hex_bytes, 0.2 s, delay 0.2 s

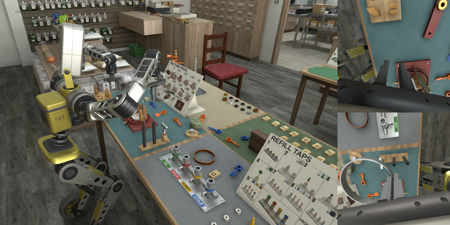R -72 519 1105, 0 100 0, -79 0 -62, 3. L -366 649 1498, 0 100 0, 98 0 19, 23. Base. Camera 817, 0 48 88, 100 0 0

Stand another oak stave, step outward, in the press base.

800800800800800800FEE91B76F81F7FD7FA9B3CA8800800800
